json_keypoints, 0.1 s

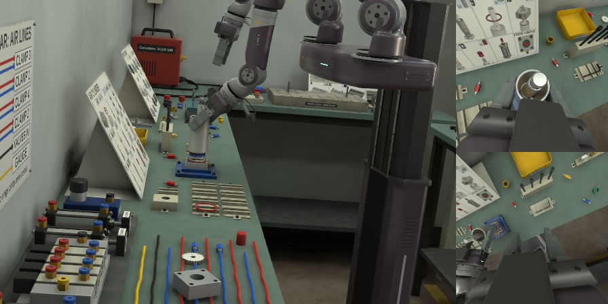R 336 -329 313, 23 -12 -97, -45 -89 0, 50. L 435 -127 148, 52 -43 -74, -64 -77 0, 60. Base. Camera 926 1858 543, -28 -93 -22, -96 26 9
{"right": {"points": [308.7, -314.8, 428.9, 351.7, -297.7, 312.8, 320.5, -360.0, 313.0]}, "left": {"points": [372.1, -75.5, 236.3, 409.0, -158.3, 148.0, 460.5, -96.4, 148.2]}, "base": [0.0, 0.0, 0.000]}

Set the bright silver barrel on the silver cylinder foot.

{"right": {"points": [308.4, -314.5, 428.9, 351.5, -297.5, 312.8, 320.2, -359.8, 313.1]}, "left": {"points": [370.3, -74.2, 217.2, 410.1, -153.6, 129.0, 455.8, -98.7, 129.1]}, "base": [0.1, 0.1, 0.000]}
